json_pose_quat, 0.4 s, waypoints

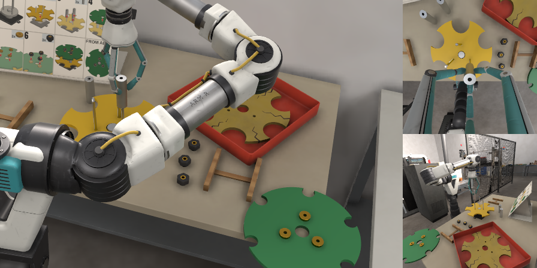R 449 -134 247, 0 0 -100, -60 -80 0, 21, tips 0 -17 198, 14 9 198, -15 9 198. Base. Camera -632 -439 1140, 73 6 -68, 14 -99 7
{"arm": {"position": [0.449, -0.134, 0.247], "rotation": [0.001, -0.948, 0.318, 0.001], "gripper": 0.021, "thumb": [0.000, -0.017, 0.198], "index": [0.014, 0.009, 0.198], "middle": [-0.015, 0.009, 0.198]}, "base": [0.000, 0.000, 0.000]}

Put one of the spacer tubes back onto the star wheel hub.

{"arm": {"position": [0.448, -0.135, 0.237], "rotation": [0.001, -0.948, 0.317, 0.000], "gripper": 0.007, "thumb": [0.000, -0.006, 0.194], "index": [-0.001, -0.002, 0.192], "middle": [0.001, -0.001, 0.192]}}
